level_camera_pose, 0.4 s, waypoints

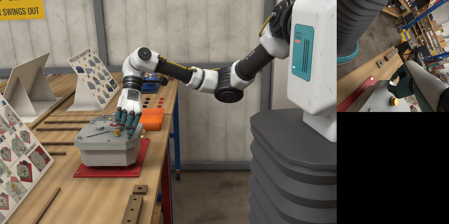R -141 422 1037, -28 96 -5, 17 -1 -98, 1, tips 15 35 124, 16 58 125, 7 44 63, -10 43 56, -22 41 51. Base. Camera 1442, -1 32 95, 100 4 0
R465606509472596495517499402001t500500500i500500500m500500500r500500500l500500500 B500500500

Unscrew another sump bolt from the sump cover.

R465606509470595498506500400008t501494500i500506500
